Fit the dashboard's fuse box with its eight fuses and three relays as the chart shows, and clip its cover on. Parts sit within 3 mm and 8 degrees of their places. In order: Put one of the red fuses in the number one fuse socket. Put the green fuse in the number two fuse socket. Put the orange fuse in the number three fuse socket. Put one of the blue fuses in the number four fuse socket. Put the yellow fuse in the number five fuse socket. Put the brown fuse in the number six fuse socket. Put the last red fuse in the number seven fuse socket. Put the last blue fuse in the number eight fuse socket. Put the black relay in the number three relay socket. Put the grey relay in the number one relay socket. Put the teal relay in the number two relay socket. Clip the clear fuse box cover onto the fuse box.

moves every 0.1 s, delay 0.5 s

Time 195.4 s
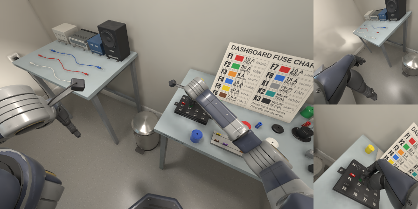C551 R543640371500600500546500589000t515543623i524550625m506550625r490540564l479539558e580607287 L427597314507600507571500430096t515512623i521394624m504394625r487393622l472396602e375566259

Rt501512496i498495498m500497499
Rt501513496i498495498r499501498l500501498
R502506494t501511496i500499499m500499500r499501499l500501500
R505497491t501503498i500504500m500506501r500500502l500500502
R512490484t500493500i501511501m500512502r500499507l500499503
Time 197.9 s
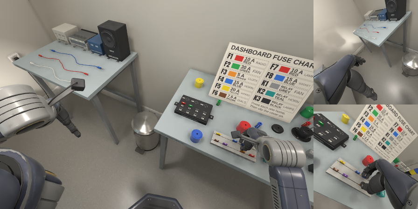C551 R590642313502600502545497589016t515531624i524562626m506562625r490540566l479538559e588620215 L427597314507600507571500430096t515512623i521394624m504394625r487393622l472396602e375566260

hold
hold
hold
hold
hold
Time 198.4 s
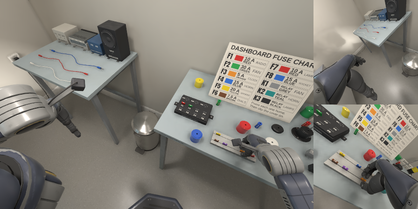C551 R592647311501600501546499589016t515531624i524562626m506562625r490540566l479538559e595615212 L427597314507600507571500430096t515512623i521394624m504394625r487393622l472396602e375566259

R500501500t500505500i500493499m500496500e503498499
Re507495500
Rt500505500i499493499m500495500
R500500499t500504500i499495500m500495500
Rt500504500i500496500m500495500
Rt500499500i500498500m500495500
Rt500502500m500499500
R500498499t501507498i499497499m500499499l500501500
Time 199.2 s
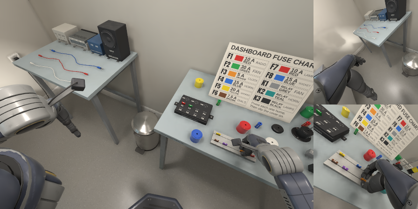C551 R592647312501600501546499589006t515536624i524555625m506558625r490540566l479538559e596614212 L427597314507600507571500430096t515512623i521394624m504394625r487393622l472396602e375566260

R499490500t501512496i499496498m500498498r500500497l501501498
R498480502t501512496i499495498m500496498
R492477511i499494498m500495498r500500497l501500497
R485479521r500500497
R477486531m499494497l500500498e508505549
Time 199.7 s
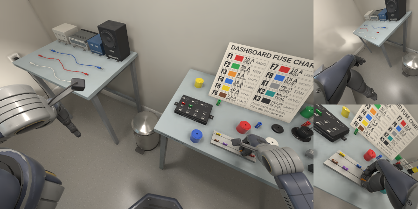C551 R592647312501600501546499589003t515536625i524553626m506555626r490540566l479539559e596614213 L427597314507600507571500430096t515512623i521394624m504394625r487393622l472396602e375566260

R473492538i498494498r500500497l500500498e507502555
R470497541e504500557
R469499542t502510497m500495498r500501497l500501498e500496557
R469499543e497493555
R469499543r500501497l500501498e494490553
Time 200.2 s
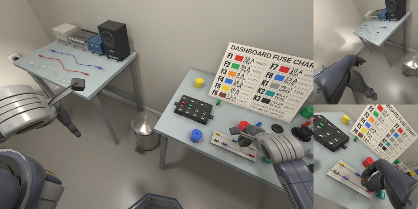C551 R585637321501600501546499589001t515538624i524553626m506555625r490540561l479539556e600616229 L427597314507600507571500430096t515512623i521394624m504394625r487393622l472396602e375566260

R469499542e491488550
R470499541e488486546
R473501537r499501499l500501499e486487540
R476502532e485489532
R481503526e486491525
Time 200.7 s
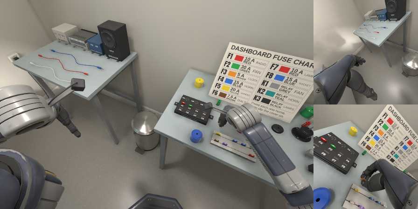C551 R569637344501600500546499589001t515538624i524553626m506554625r490541558l479540553e599613260 L427597314507600507571500430096t515512623i521394624m504394625r487393622l472396602e375566259

R486505520502500500500e489494517
R492508512
R497508505
R500505500
hold
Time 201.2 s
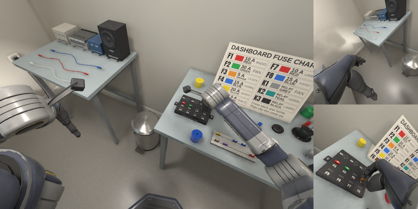C551 R555637363501600500546499589001t515538624i524553626m506554625r490542556l478542551e591606280 L427597314507600507571500430096t515512623i521394624m504394625r487393622l472396602e375566259

hold
hold
hold
hold
hold
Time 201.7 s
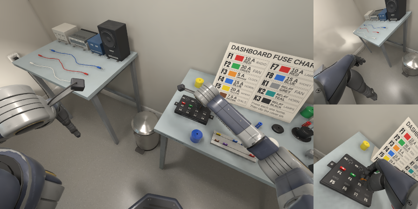C551 R552641367501600502546498589001t515538624i524553626m506554625r490542556l478542551e589606282 L427597314507600507571500430096t515512623i521394624m504394625r487393622l472396602e375566259

R501501499499502502500t502516494i498491496m499493496r500501500
R501503500499504504500t503521492i497489495m499490495
R501503500
R501502499500501501500
R501502499t503521492m500492496
R501503499
R500505498
R501508498
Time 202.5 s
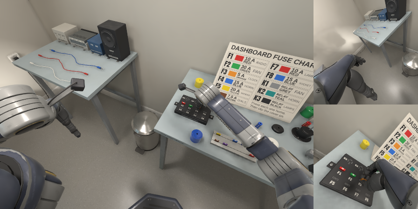C551 R552642367497600501549501587000t515538624i523552625m506553625r490543556l478542551e589606282 L427597314507600507571500430096t515512623i521394624m504394625r487393622l472396602e375566259

R501511498
R500513497
R500513497
R501510498
R501505498
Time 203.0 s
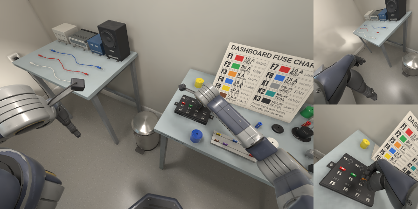C551 R552643367497600501549500587000t515539624i523552625m507553624r490543556l478542551e589607282 L427597314507600507571500430096t515512623i521394624m504394625r487393622l472396602e375566259

R501501499
R501500499
hold
hold
hold
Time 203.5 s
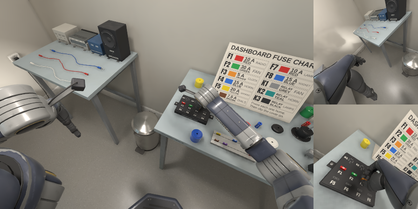C551 R552644367497600501549500587000t515539624i523552625m507553624r490543556l478542551e588607282 L427597314507600507571500430096t515512623i521394624m504394625r487393622l472396602e375566260

R501499499t502516494i498492497m499493497
Rt500505498i500497499m500498499
Rt500499500i500501500m500501500
Rt500498500i500502500m500502500
R501498498t500497500i500503500m500503500
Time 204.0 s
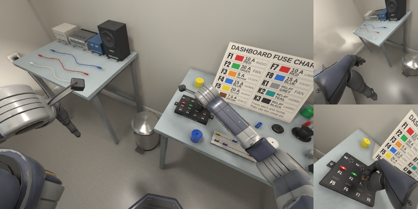C551 R552644367497600501549501587000t515539624i523552625m507553624r490543556l478542551e588607281 L427597314507600507571500430096t515512623i521394624m504394625r487393622l472396602e375566259

R500497499t500496500i500504500m500504500
R500492499500498499500t500496500i500506500m500505500r500499502l500499501
R500488499499496497500t500498500r500498506l501498505
R500490499r500499505l500499504
Rr500499503l500499503
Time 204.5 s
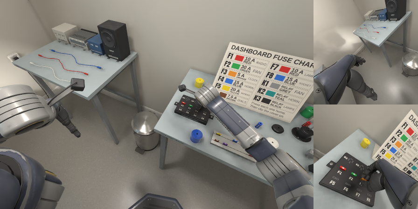C551 R552643367497600501549501587004t515536624i523555625m507556625r490543556l478542551e588607281 L427597314507600507571500430096t515512623i521394624m504394625r487393622l472396602e375566259

Rr500500502l500500502
Rr500500502
Rt500505500i500496500m500497500r500499504l501499504
R500500499i500495500m500496500
Rt500505500i500495500m500496500
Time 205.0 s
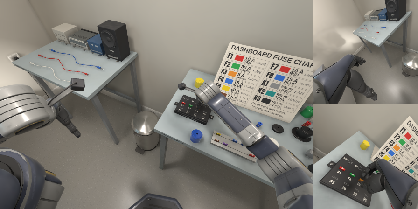C551 R552640367500600500546500589013t515533624i523561625m507561625r490541562l478540556e589606283 L427597314507600507571500430096t515512623i521394624m504394625r487393622l472396602e375566259

Rt500505500i500495500m500496500
R501500499t500505500i500495500m500496500
Rt500505500i500495500m500496500e503497500
Rt500502500i500498500
R501500499t500506498i499497499m499498499l500501499
R500501499t501512496i498494498m499495498r500500497l501501498
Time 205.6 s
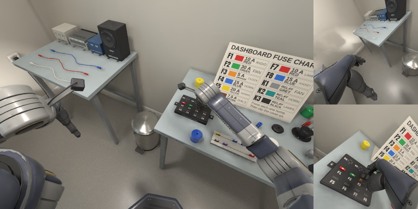C551 R552640367500600500546500589002t515538624i524555626m507556625r490540566l479539560e589606283 L427597314507600507571500430096t515512623i521394624m504394625r487393622l472396602e375566259

R500503499t502517493i498491496m499493496l501500497
R500505498t501509497i499495498m500496499r500500497l501501497
R501506498t501503499i500498499m500499500r500500497
R501507498t501508497i499495498m500497498r500500497l500500498
R500507498t502514494i498492497m500494497r500500497l500500498
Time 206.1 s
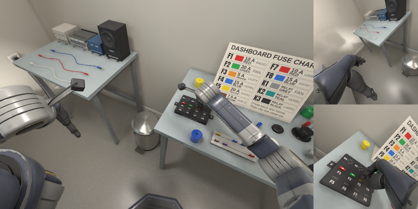C551 R552640367500600500546500589000t515543624i523551626m506552625r490540565l479539559e589605283 L427597314507600507571500430096t515512623i521394624m504394625r487393622l472396602e375566259

Rt501509497i498495498m500496498r500501497l500500498
Rt501505498i499496498m500498499r500501499
Rr500501500
R501504497i499496498r500501501l500500501
R505497493t501501500i499500500m500501500r500500502
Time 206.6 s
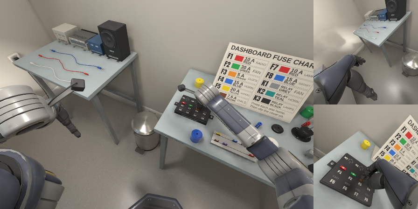C551 R552642367500600501546499589000t515545623i524551625m506552624r490540561l479540555e589606283 L427597314507600507571500430096t515512623i521394624m504394625r487393622l472396602e375567259

R510489487t500493501i500506501m500506501r500500503l500500503
R518487477501499500500t500488501i500509500m500509501r500500504l500500503
R525491468t500488501i500509500l500500503e518509471
R529496463r500500502e518511463
R532498461r500500502l500500501e515512458
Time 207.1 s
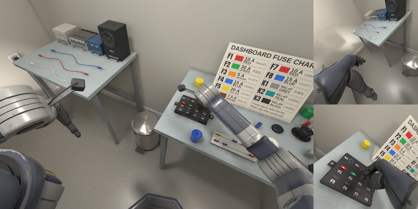C551 R553641366500600500546500589000t515544623i524552625m507553625r490541560l478540555e590606282 L427597314507600507571500430096t515512623i521394624m504394625r487393622l472396602e375566259

R533499460l501500501e511512454
R532500460e508512452
R531501461500500499500r500499501e504510451
R530503462l500499501e500508451
R527506466e496506455
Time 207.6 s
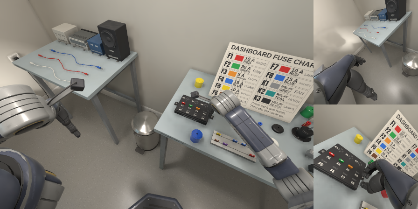C551 R566637350500600501546499589015t515532625i524562626m507562626r490541564l478540558e598611264 L427597314507600507571500430096t515512623i521394624m504394625r487393622l472396602e375566259

R523510472e494505460
R516514481500500500500
R509517489
R504516494
R501512497
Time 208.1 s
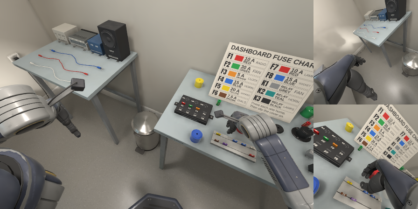C551 R583639329501600502546498589015t515531625i524562626m507562626r490540566l479539560e599617237 L427597314507600507571500430096t515512623i521394624m504394625r487393622l472396602e375567259

R500506499
hold
hold
hold
hold
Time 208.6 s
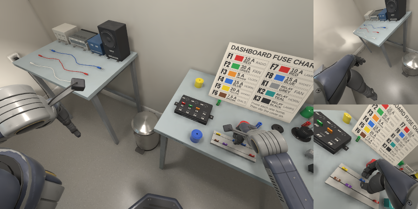C551 R588647324501600502545498589015t515531625i524562626m507562626r490540566l479539560e595619226 L427597314507600507571500430096t515512623i521394624m504394625r487393622l472396602e375566259

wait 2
R501500499t500506500i500494500m500494500
R501501499
Rt500506500i500494500m500494500
Rt500506499i500494499m500494499
Rt500506500i500494500m500494500
Rt500504499i499498499m500498499
Rt501508497i498497498m499497498r500501498l500500498
R500498500t501513495i498496498m499496497r500500497l501500497
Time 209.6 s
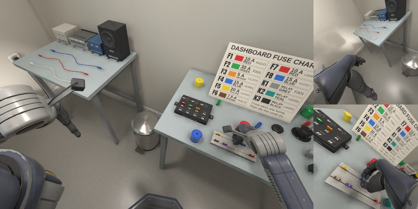C551 R588648324501600502545498589006t515536625i524557626m507557626r490540566l479539560e595619226 L427597314507600507571500430096t515512623i521394624m504394625r487393622l472396602e375566259

R499489500t501512495i499496498r500500497
R498480502t501511496i499494498m500494497r500500497l501501497
R492477512t501510497r500500497
R484479523r500500497l500500498e513493540
R477486533m499495498r500500497l500500498e511491550
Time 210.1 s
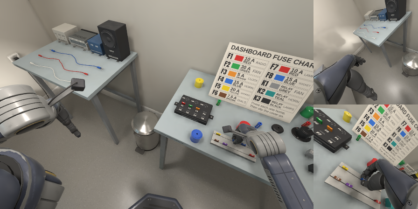C551 R588647324501600502546498589001t515538625i523554625m506555626r490540565l478539559e595619226 L427597314507600507571500430096t515512623i521394624m504394625r487393622l472396602e375566259

R473492540e505490555
R470497543r500501497l500501498e500488555
R469499543
R472500539
R476501534r499501498l500501498
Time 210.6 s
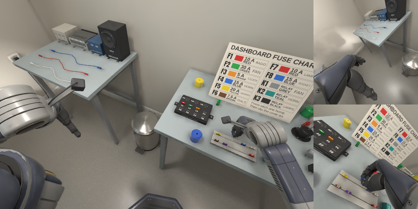C551 R583638331501600502546498589000t515539624i524554625m507554625r490540561l479540555e600616243 L427597314507600507571500430096t515512623i521394624m504394625r487393622l472396602e375566260

R481504528
R485506521
R491507512r500502499
R496508505
R499506501
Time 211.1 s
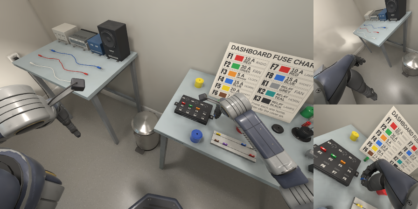C551 R567637354501600501546499589000t515539625i524554625m506554626r491541558l479541552e597610269 L427597314507600507571500430096t515512623i521394624m504394625r487393622l472396602e375566259

hold
hold
hold
hold
hold
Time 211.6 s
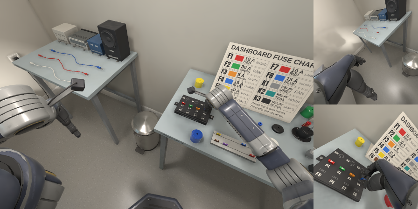C551 R561640362501600501546498589000t515539625i524554625m506554626r490543556l478541551e593609275 L427597314507600507571500430096t515512623i521394624m504394625r487393622l472396602e375566259

hold
R500501498502502497500t501516494i498492497m500492496r500500501l500500501
R500503497503504495500t502522491i498490496m499490495e499500502
R499503498502503496500
R500501499i498490496m499490495r500500499
R501502499l500500499
R501503499
R501505499
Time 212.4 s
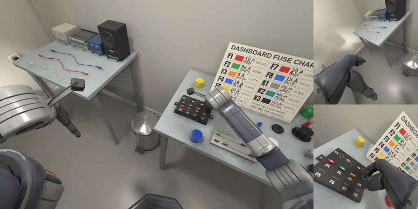C551 R561641362504600503547495588000t515539624i523554625m507554625r490543556l478541551e593609275 L427597314507600507571500430096t515512623i521394624m504394625r487393622l472396602e375567259

R500508498
R500510498
R500512498
R500512498
R500510498
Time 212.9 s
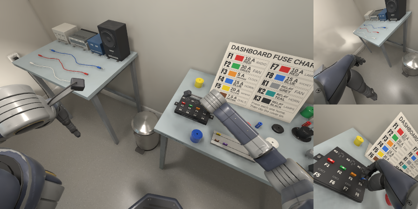C551 R561642362506600504549493587000t515540624i524553625m506554625r490543556l478541551e593609275 L427597314507600507571500430096t515512623i521394624m504394625r487393622l472396602e375566259

R501505498
R501501499
R501500499
hold
L500499498
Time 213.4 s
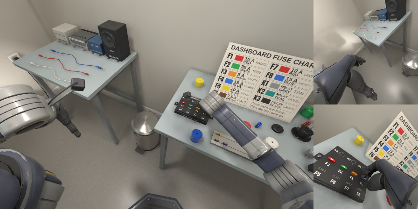C551 R561644363506600506549492587000t514540624i524554625m506554625r490543556l478541551e592610275 L427597314507600507571500430096t515512623i521394624m504394625r487393622l472396602e375566260

hold
Rt502516494i498492497m499492496
R501500499t501505498i499497499m500497499
R501499499t500499500i500501500m500501500
Rt500498500i500502500m500502500
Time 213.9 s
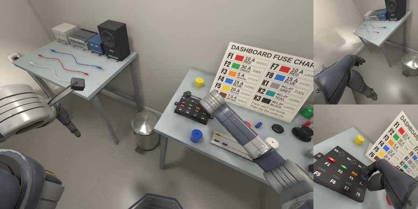C551 R561643362506600504549493587000t514540624i524554625m506554625r490543556l478541551e592610275 L427596314507600507571500430096t515512623i521394624m504394625r487393622l472396602e375566259

R500499499t500497500i500503500m500504500
Rt500497500i500504500m500504500
R501497499500500501500t500495500i500505500m500504500r500498504l501499504
R502491500498498503500t500497500r500499503l501499503
R502486501496497506500r500498507l501498506
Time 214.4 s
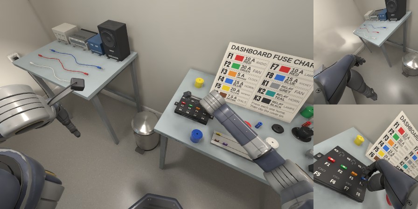C551 R561643362506600504549493587002t515538624i524555626m506555626r490543556l478541551e592610275 L427597314507600507571500430096t515512623i521394624m504394625r487393622l472396602e375566259

R501490500497497505500r500499504l500499503
hold
R501499499500500500500r500500502l500500502
Rr500500502
Rt500504500i500495500m500495500r500500504l501500503
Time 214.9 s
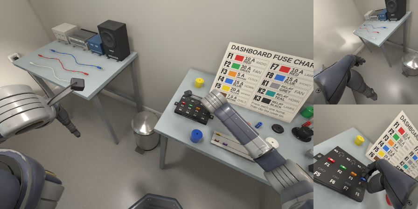C551 R561641362503600502547497588012t515533624i524560625m506560626r490542559l478540554e593608276 L427597314507600507571500430096t515512623i521394624m504394625r487393622l472396602e375566259

Rm500494500
R500500499t500505500i500494500m500494500
Rt500504500i500494499m500494499
Rt500504500i500494500m500495500
Rt500504500
